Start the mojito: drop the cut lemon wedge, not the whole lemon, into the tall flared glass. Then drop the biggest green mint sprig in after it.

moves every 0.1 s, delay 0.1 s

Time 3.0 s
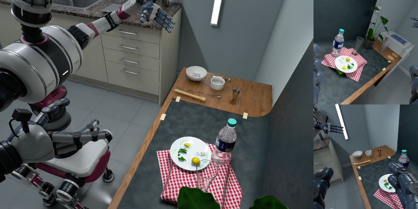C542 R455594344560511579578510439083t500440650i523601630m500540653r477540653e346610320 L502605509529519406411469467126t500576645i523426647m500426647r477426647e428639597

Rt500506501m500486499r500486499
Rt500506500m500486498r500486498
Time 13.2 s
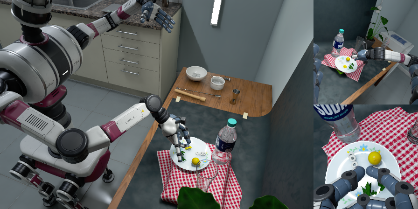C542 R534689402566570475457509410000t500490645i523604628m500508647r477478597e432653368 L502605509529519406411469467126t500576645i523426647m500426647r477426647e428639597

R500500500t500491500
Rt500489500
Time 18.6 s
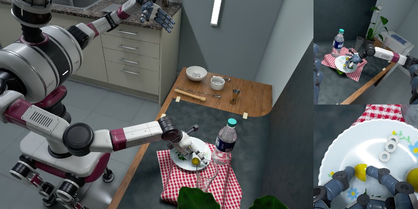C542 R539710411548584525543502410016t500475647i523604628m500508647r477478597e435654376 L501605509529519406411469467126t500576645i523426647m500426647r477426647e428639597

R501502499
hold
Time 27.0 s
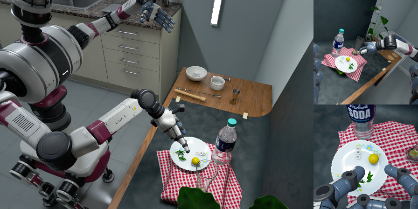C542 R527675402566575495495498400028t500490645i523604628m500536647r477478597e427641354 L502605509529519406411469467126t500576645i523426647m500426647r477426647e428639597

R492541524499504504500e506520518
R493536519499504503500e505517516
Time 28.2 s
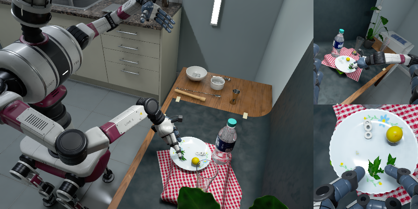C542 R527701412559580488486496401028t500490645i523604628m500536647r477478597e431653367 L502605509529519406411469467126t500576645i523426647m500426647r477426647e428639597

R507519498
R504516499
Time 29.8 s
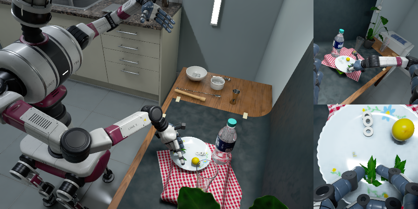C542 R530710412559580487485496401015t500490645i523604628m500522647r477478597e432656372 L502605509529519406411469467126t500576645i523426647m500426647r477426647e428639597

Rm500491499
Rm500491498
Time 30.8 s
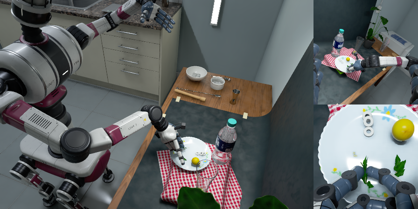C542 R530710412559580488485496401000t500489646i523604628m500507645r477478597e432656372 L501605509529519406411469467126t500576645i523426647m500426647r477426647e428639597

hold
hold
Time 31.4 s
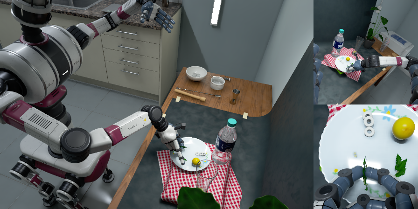C542 R530710412559580487485496401000t500489646i523604628m500505644r477478597e432656372 L501605509529519406411469467126t500576645i523426647m500426647r477426647e428639597

hold
R500492499e499500498
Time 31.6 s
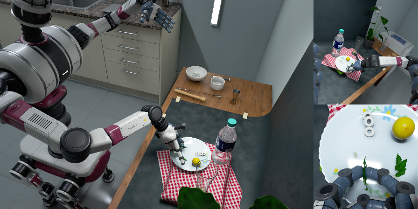C542 R530710412559580487485496401000t500489646i523604628m500505644r477478597e432656372 L501605509529519406411469467126t500576645i523426647m500426647r477426647e428639597

R500482497500501499500
R500471489500501497500
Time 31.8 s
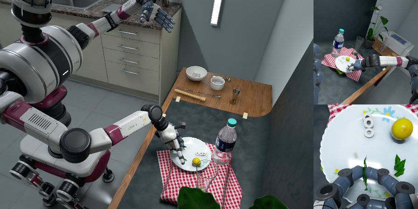C542 R530708411559580488485496401000t500489646i523604628m500505644r477478597e432656371 L502605509529519406411469467126t500576645i523426647m500426647r477426647e428639597

R500465481500501497500
R499462473500501497500
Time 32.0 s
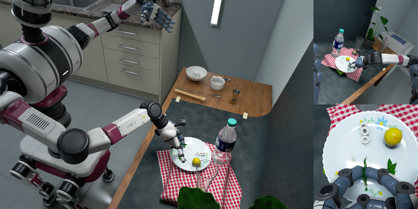C542 R530701408561578487484496401000t500489646i523604628m500505644r477478597e432654369 L502605509529518406411469467126t500576645i523426647m500426647r477426647e428639597

R499463470500502497500e491486476
R499476479500501498500e493493485
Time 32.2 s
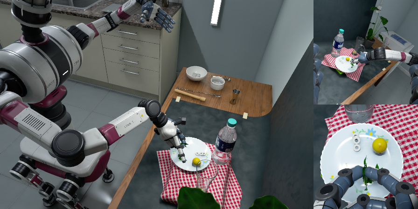C542 R530693402562577486483496402000t500489646i523604628m500505644r477478597e431650364 L502605509529518406411469467126t500576645i523426647m500426647r477426647e428639597

R500492492
hold
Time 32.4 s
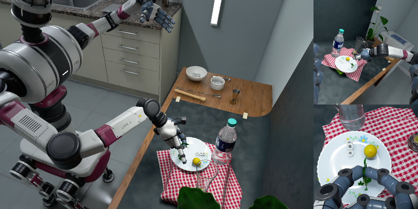C542 R530689399563576486482497402000t500489646i523604628m500505644r477478597e429649360 L501605509529518406411469467126t500576645i523426647m500426647r477426647e428639597

hold
hold
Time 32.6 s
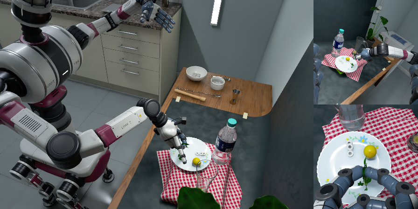C542 R530689399563576486482497402000t500489646i523604628m500505644r477478597e429648360 L502605509529518406411469467126t500576645i523426647m500426647r477426647e428639597

hold
R499489490500501498500
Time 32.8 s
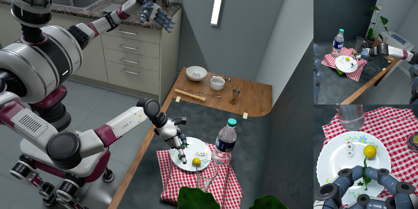C542 R530689399563576486482497402000t500489646i523604628m500505644r477478597e429648360 L502605509529519406411469467126t500576645i523426647m500426647r477426647e428639597

R497478480500501497500
R496469472500501497500
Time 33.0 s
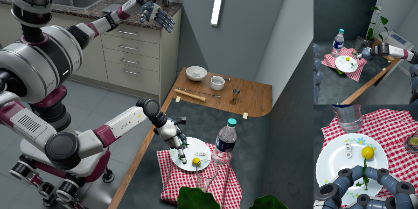C542 R530686396564575485481497402000t500489646i523604628m500505644r477478597e428648359 L502605509529518406411469467126t500576645i523426647m500426647r477426647e428639597

R496467469500501497500
R498466466500501497500e488488480
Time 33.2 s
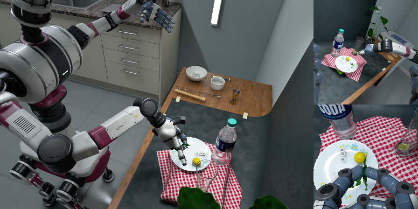C542 R529679390566574485481497402000t500489646i523604628m500505644r477478597e426645355 L501605509529518406411469467126t500576645i523426647m500426647r477426647e428639597

R500466465500501497500
R503467464500501497500
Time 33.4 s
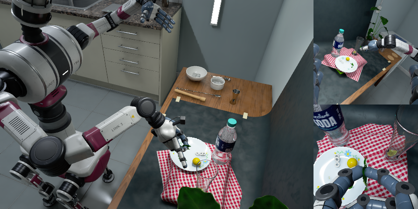C542 R528672383567572485480498402000t500489646i523604628m500505644r477478597e423642350 L502605509529518406411469467126t500576645i523426647m500426647r477426647e428639597

R507468464500502496500
R515477465500502496500
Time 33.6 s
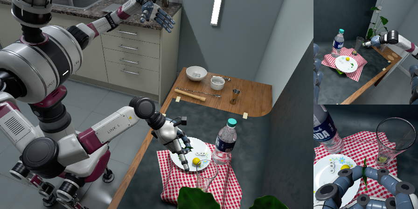C542 R529665375569570484479498402000t500489646i523604628m500505644r477478597e421639347 L501605509529518406411469467126t500576645i523426647m500426647r477426647e428639597

R523486466500501496500e503495503
R527496472500501497500e508500509
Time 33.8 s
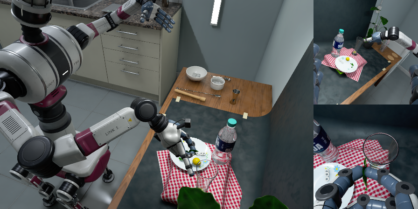C542 R533660368571569483478499403000t500489646i523604628m500505644r477478597e420636345 L501605509529518406411469467126t500576645i523426647m500426647r477426647e428639597

R527503479500501497500e511501512
R521508487500501497500e509503511
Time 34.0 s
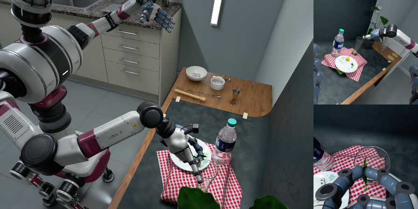C542 R539660362572567483477500403000t500489646i523604628m500505644r477478597e422636347 L501605509529519406411469467126t500576645i523426647m500426647r477426647e428639597

R513510492
R505507497
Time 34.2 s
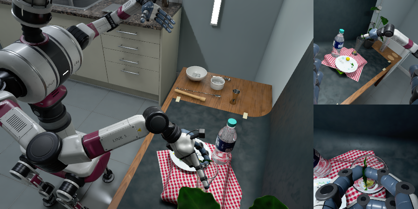C542 R543662360573566483477500403000t500489646i523604628m500505644r477478597e424636350 L502605509529519406411469467126t500576645i523426647m500426647r477426647e428639597

hold
hold
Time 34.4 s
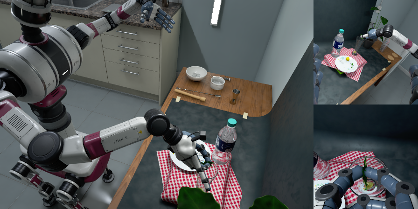C542 R543663359573566483477500403000t500489646i523604628m500505644r477478597e424637351 L501605509529519406411469467126t500576645i523426647m500426647r477426647e428639597

R500501500
Rt500500501m500508501
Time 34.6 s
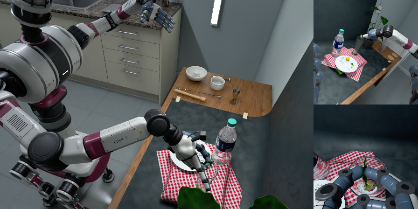C542 R543663359573566483477500403000t500489646i523604628m500505644r477478597e424637351 L502605509529519406411469467126t500576645i523426647m500426647r477426647e428639597

Rt500500501m500506500
Rt500500499m500506499
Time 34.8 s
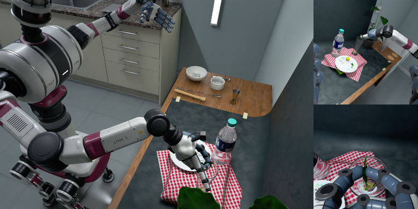C542 R543663359573566483477500403002t500489647i523604628m500508644r477478597e424637351 L502605509529519406411469467126t500576645i523426647m500426647r477426647e428639597

Rt500500499m500506499
Rm500508500
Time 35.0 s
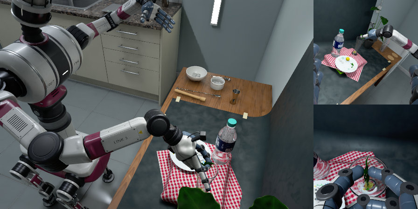C542 R543663359573566483477500403005t500489647i523604628m500511643r477478597e424637351 L502605509529519406411469467126t500576645i523426647m500426647r477426647e428639597

Rm500510502
Rm500512503
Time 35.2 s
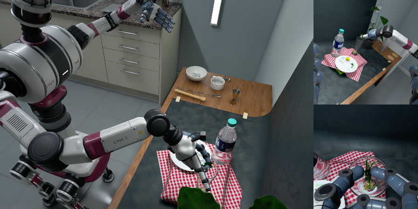C542 R543663359573566483477500403010t500489647i523604628m500516643r477478597e424637351 L502605509529519406411469467126t500576645i523426647m500426647r477426647e428639597

Rm500512503
Rm500512502
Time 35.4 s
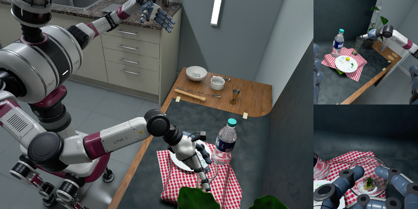C542 R543663359573566483477500403017t500488647i523604628m500523646r477478597e424637351 L502605509529519406411469467126t500576645i523426647m500426647r477426647e428639597

Rm500510500
Rm500508500
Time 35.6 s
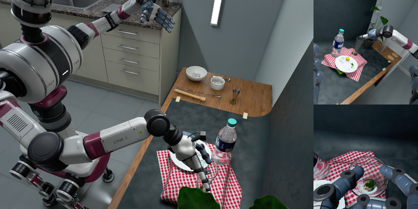C542 R543663359573566483477500403025t500488647i523604628m500530647r477478597e424637351 L502605509529519406411469467126t500576645i523426647m500426647r477426647e428639597

hold
hold
